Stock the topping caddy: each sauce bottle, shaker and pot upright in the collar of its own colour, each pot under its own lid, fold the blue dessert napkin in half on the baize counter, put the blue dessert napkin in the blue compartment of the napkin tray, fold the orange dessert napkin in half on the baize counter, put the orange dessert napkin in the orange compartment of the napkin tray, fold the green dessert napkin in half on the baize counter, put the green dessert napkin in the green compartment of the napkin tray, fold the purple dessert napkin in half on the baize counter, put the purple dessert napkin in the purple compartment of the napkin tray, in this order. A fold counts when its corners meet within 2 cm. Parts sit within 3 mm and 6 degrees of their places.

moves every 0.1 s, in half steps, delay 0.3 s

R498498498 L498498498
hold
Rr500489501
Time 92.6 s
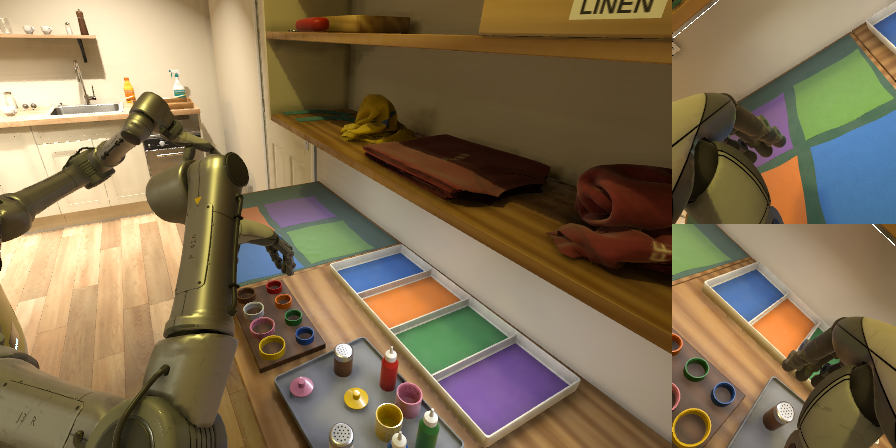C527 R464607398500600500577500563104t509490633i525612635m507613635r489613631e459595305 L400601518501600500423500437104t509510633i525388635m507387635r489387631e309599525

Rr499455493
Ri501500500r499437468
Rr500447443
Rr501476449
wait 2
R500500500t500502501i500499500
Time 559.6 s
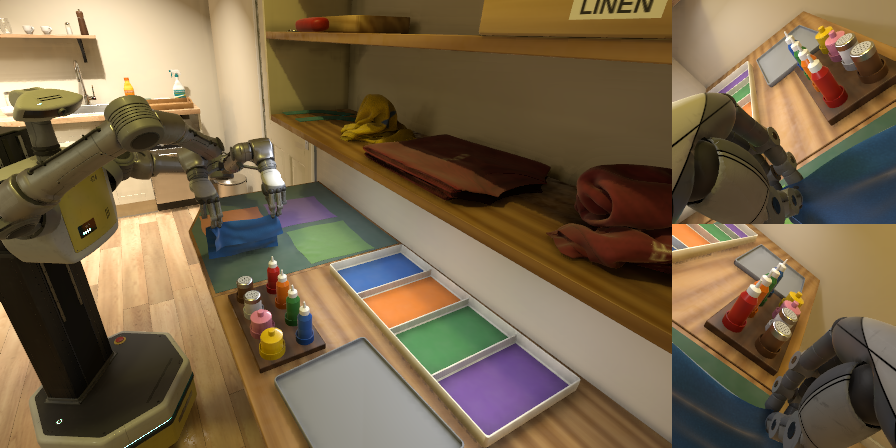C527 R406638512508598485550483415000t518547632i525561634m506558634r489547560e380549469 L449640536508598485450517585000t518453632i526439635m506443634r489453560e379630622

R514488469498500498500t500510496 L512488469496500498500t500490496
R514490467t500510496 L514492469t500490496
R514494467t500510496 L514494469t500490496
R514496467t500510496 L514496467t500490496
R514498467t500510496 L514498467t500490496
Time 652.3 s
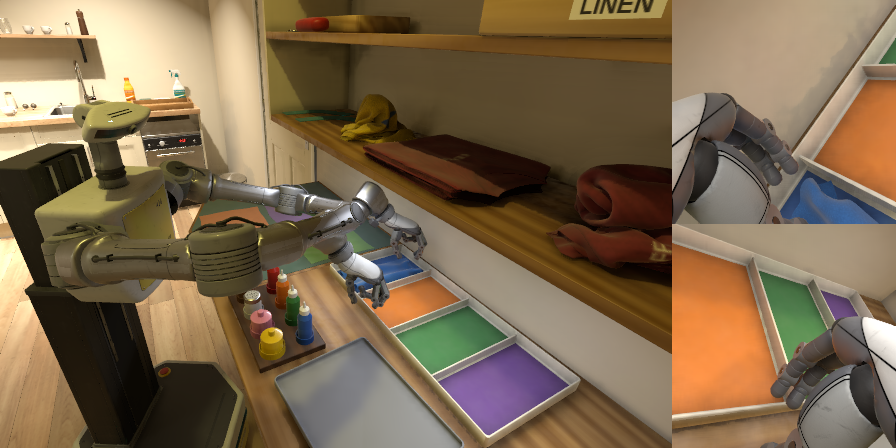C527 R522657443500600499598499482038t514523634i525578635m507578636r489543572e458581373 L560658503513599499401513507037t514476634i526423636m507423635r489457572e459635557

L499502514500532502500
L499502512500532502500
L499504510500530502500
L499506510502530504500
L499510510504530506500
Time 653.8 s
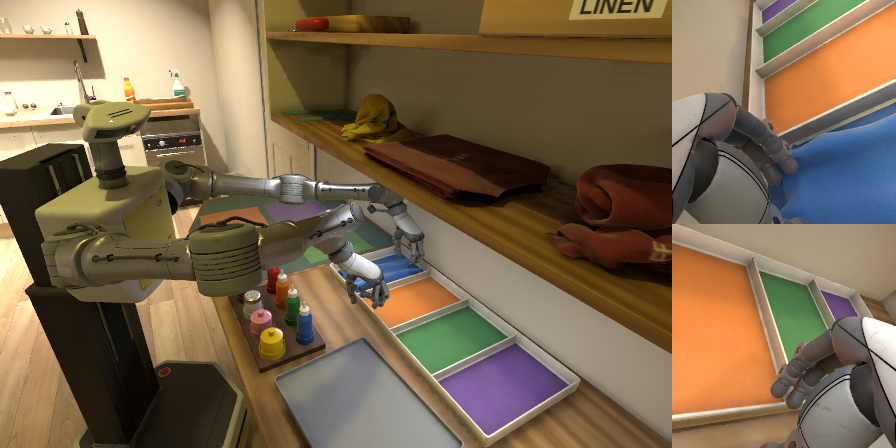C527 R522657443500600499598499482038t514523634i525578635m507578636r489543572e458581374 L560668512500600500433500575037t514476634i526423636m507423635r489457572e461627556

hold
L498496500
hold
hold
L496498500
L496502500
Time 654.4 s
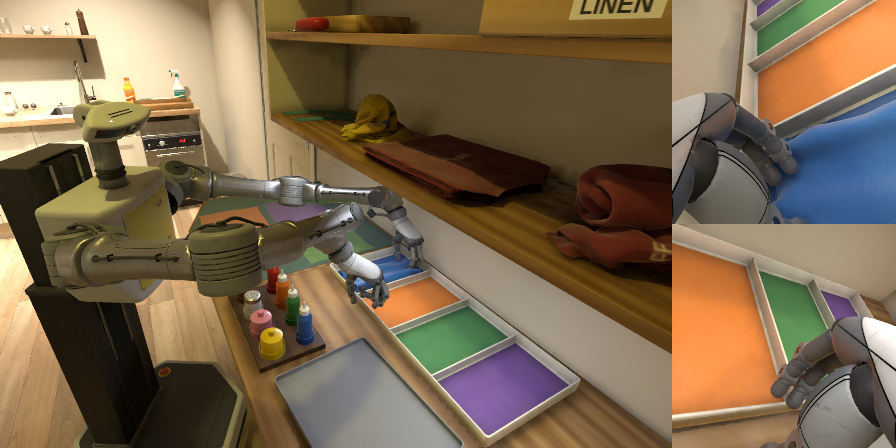C527 R522657443500600499598499482038t514523634i525578635m507578636r489543572e458581373 L560670512500600500433500574037t514476634i526423636m507423635r489457572e461628556

L496504500
L498504498
L498504498
L496506498
L496506500
Li500499500m500499500
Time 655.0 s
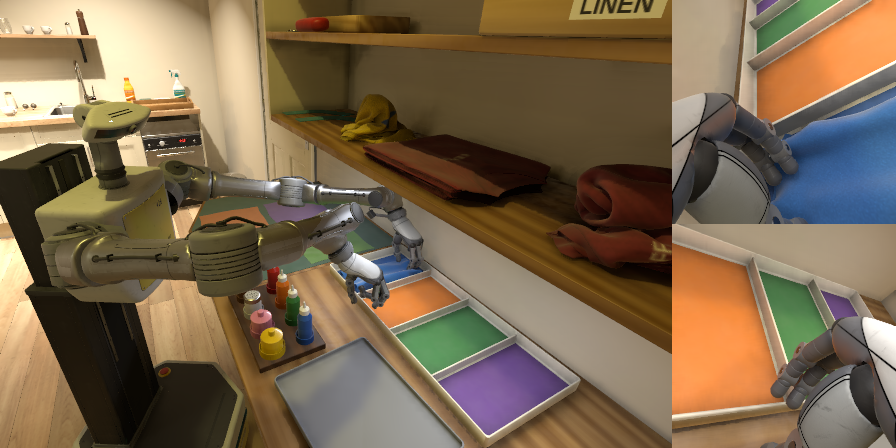C527 R522657444500600499598499482038t514523634i525578635m507578636r489543572e458581373 L560671512500600500433500574036t514476634i526423636m507423635r489457572e461629555

hold
hold
L496506500
Li499499500
Lm500498501
Li500498501
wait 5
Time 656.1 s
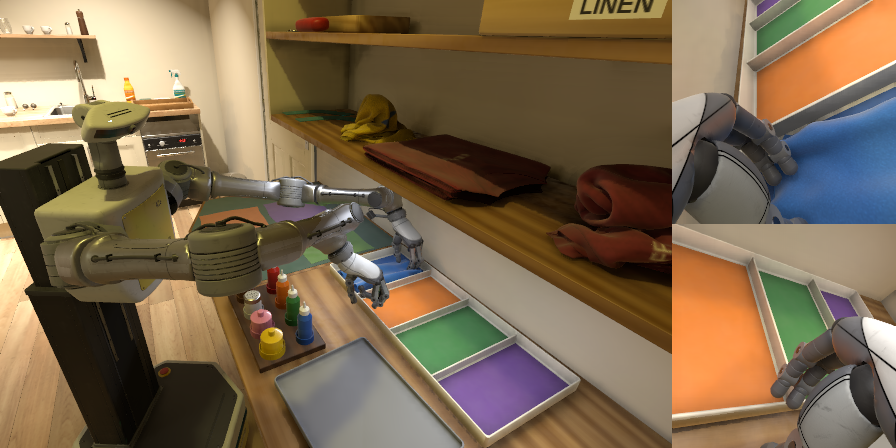C527 R522657443500600499598499482038t514523634i525578635m507578636r489543572e458581374 L560672512500600499433501574036t514476634i525423635m507423635r489457572e461629556

L498506500500500500500
hold
L496506502m501498501
Li500497500
hold
Lm500499501
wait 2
Lt501497500i500503500m500503500
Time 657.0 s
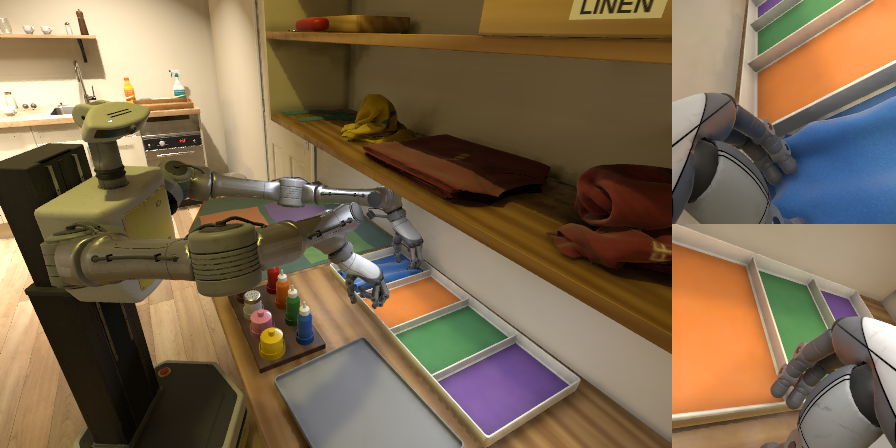C527 R522657443500600499598499482038t514523634i525578635m507578636r489543572e458581374 L560672512501600499433501574037t514476634i525422635m507423635r489457572e461629556

Lt501493500i500507500m500507500
Lt502490500i500510500m500510500
L496506500t501496500i500505500m500505500
Lt501497500i500505500m500504500
Li500501500m500501500
Lt500493498i500504499m499504499r500499498
Lt501486496i499507498m499507497r500500497
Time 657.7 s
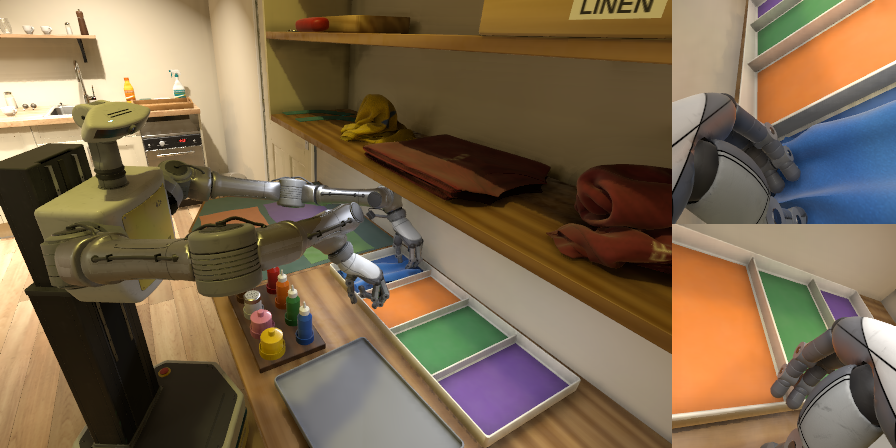C527 R522657443500600499598499482038t514523634i525578635m507578636r489543572e458581373 L560672512501600499433501574020t516468634i525431635m507432635r489457572e461629556

Lt501485495i499508498m499508497r500500497
Lt500489497r500500497
L496504500t500494498r500500497
Lt499495499r500500497
Lt499497499m500502500r500500497
Lt499499500i500501500m500501500r500499497
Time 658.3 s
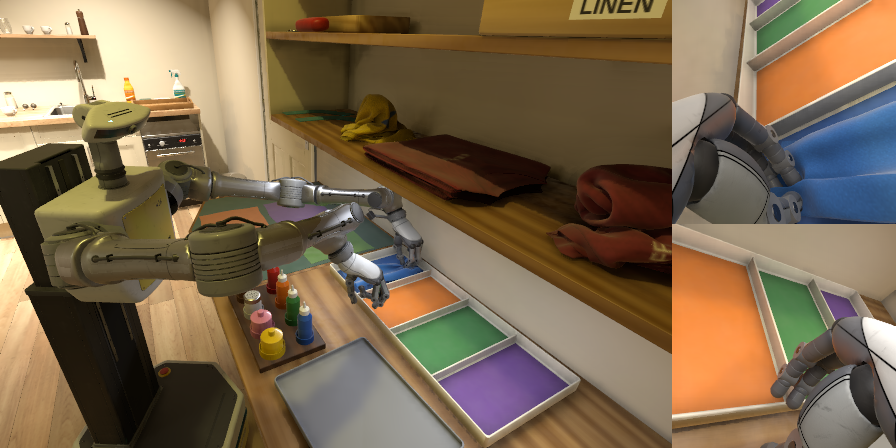C527 R522657443500600499598499482038t514523634i525578635m507578636r489543572e458581373 L560672512500600499433501574002t518456631i525438634m506438633r489456568e461629556

Lt499501501i500500501m501500501r500499497
Lt499498500i500502500m500502500
Lt500492497i500505499m500505499r500499498
L496504502t500490497i500505499m500506498
L498502502t500490497i499505499r500499499
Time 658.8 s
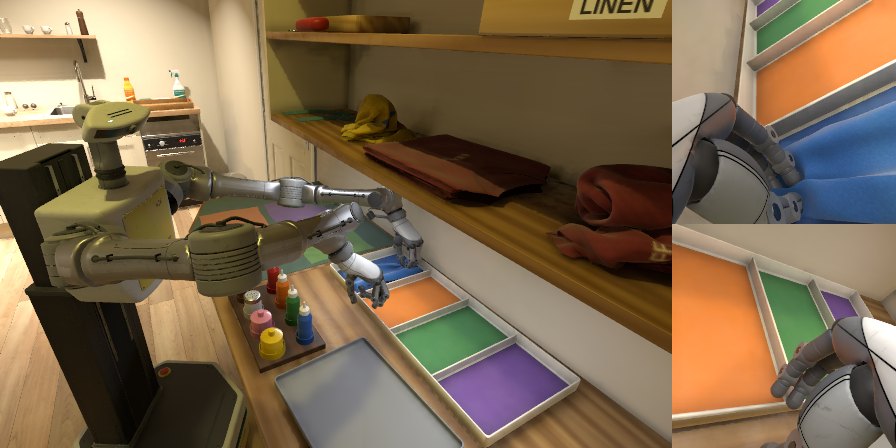C527 R522657443500600499598499482038t514523634i525578635m507578636r489543572e458581373 L560672512500600499433501574003t517457632i525438634m507438634r489455563e461629556

Lt500490497r499499499
L496500500t500489496i499506498m499506497
Lt500489496m499506498
Lt500489496
Lt500489496
Lt501489496m500506497
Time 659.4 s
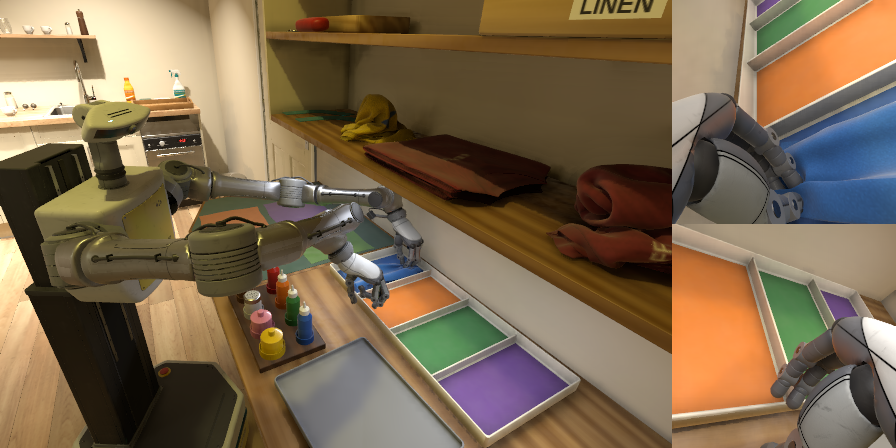C527 R522657443500600499598499482038t514523634i525578635m507578636r489543572e458581373 L560672512500600499433501574000t518456632i525440634m507440634r488454561e461629556

Lt501489496
Lt501489496
Lt501489496
Lt501489496
Lt501489496
Lt501489496
L498498498t501489496
L498494498t501489496
L496490498t501489496
L496484500t501489496
L498480498t501489496
L498476496t501489496
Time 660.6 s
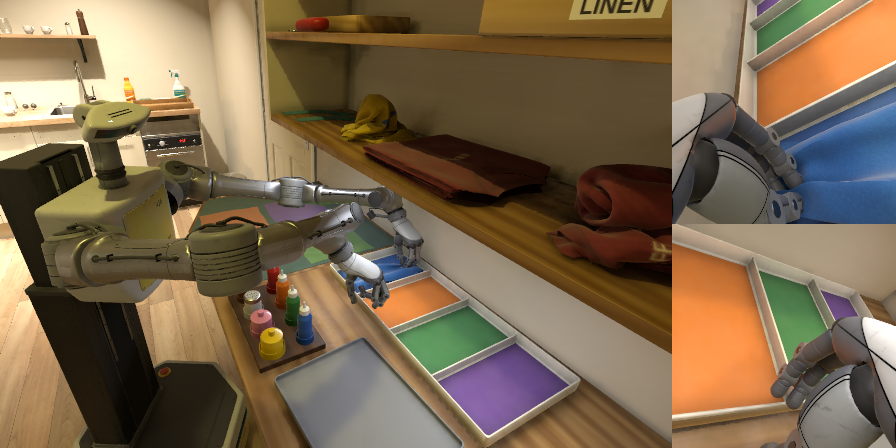C527 R522657443500600499598500482038t514523634i525578635m507578636r489543572e458581373 L560671512500600499433501574000t518457633i525440634m507440634r488454560e461629556

L498476494t501489496
L500474494t501489496
L500474494t501489496
L499474492t501489496
L501474492t501489496
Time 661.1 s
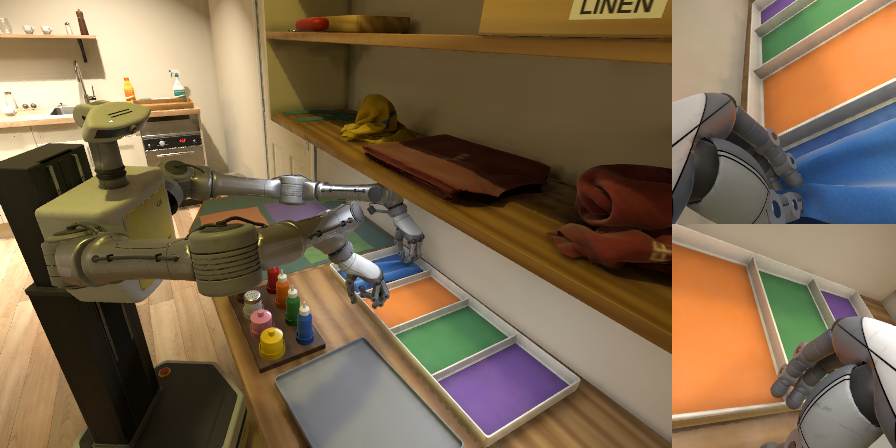C527 R522657443500600499598499482038t514523634i525578635m507578636r489543572e458581373 L560666511500600499433501574000t518457633i525440634m507440634r488454560e462626556

L501474492t501489496
L501478492t501489496
L501482492t501489496
L501486492t501489496
L500492494t501489496
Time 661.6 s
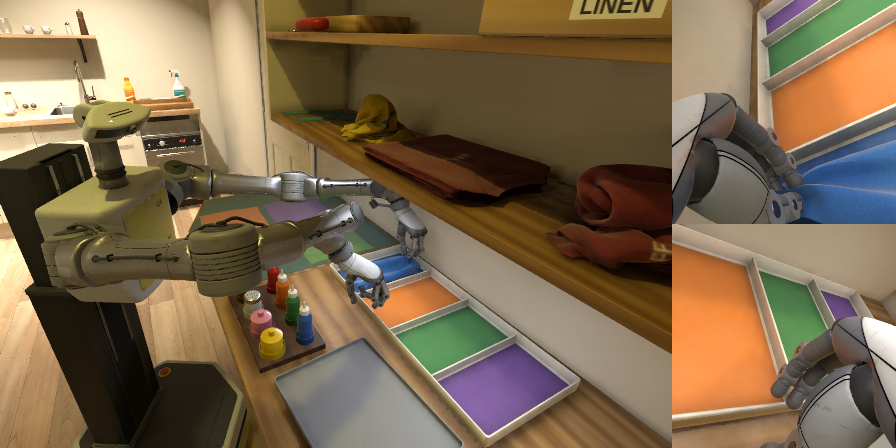C527 R522657443500600499598499482038t514523634i525578635m507578636r489543572e458581373 L561660509500600499433501574000t518457633i525440634m507440634r488454560e463623553

Lt501489496
Lt501489496
Lt501489496
Lt501489496
Lt501489496
Lt501489496
Lt501489496
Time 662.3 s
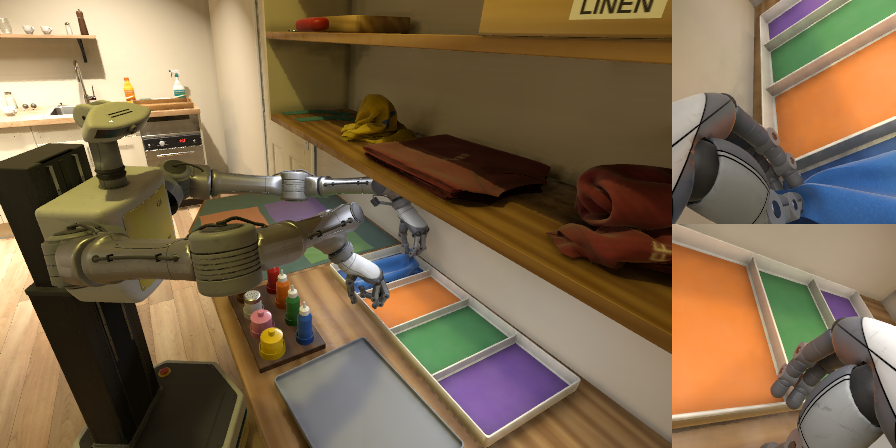C527 R522657443500600499598499482038t514523634i525578635m507578636r489543572e458581373 L562659508500600499433501574000t518457633i525440634m507440634r488454560e464621552

Lt501489496
Lt501489496
Lt501489496
Lt501489496
Lt501489496
Lt501489496
Lt501489496
Lt501489496
Lt501489496
Lt501489496
Lt501489496
Lt501489496
Lt501489496
Lt501489496
Lt501489496
Lt501489496
Lt501489496
Lt501489496
R500498500500498498500 Lt501489496
R502496500502494496500 Lt501489496
R506496502502490494500 Lt501489496
R510498501501484490500 Lt501489496
R514500503501480486500 Lt501489496
R516500503501478484500 Lt501489496
R516498503501476484500 Lt501489496
R516498503501476484500 Lt501489496
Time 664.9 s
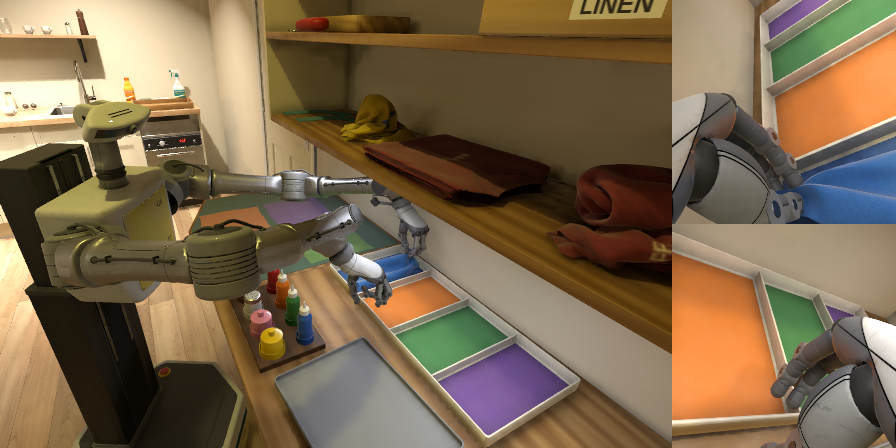C527 R525657444507600500600493493038t514523634i525578635m507578636r489543572e457581371 L562659508500600499433501574000t518457633i525440634m507441634r488454560e464621552

R514498503503476482500 Lt501489496
R514498503503476482500 Lt501489496
R516498503501478484500 Lt501489496
R516500503501480486500 Lt501489496
R512500503501484488500 Lt501489496
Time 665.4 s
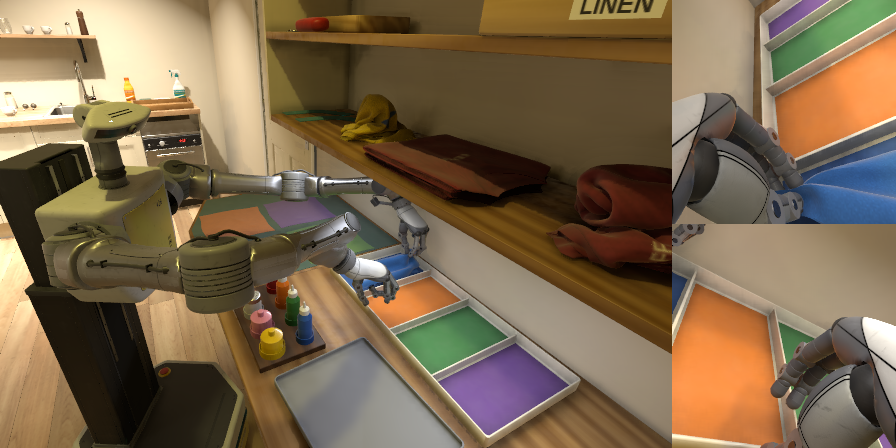C527 R531656445522597505596478515038t514523634i525578635m507578636r489543572e456584366 L562659508500600499433501574000t518457633i525440634m507441634r488454560e464622552

R508498501501488492500 Lt501489496
R504496502502492494500 Lt501489496
R500498500 Lt501489496
Lt501489496
Lt501489496
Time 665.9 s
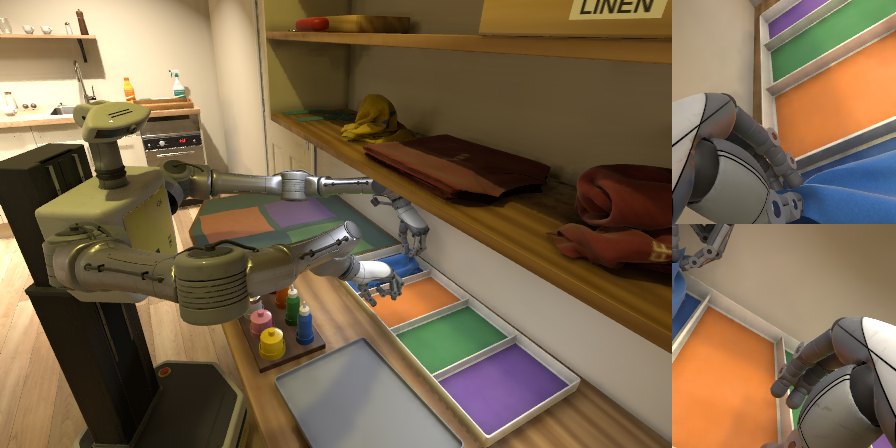C527 R534656446530595509591469527038t514523634i525578635m507578636r489543572e455586364 L562659508500600499433501574000t518457633i525440634m507441634r488454560e464621552

Lt501489496
Lt501489496
Lt501489496
Lt501489496
L496500496t501489496
L498502494500502500500t501489496
L498506494t501489496
L498508496t501489496
L494510500t501489496
L492512505t501489496
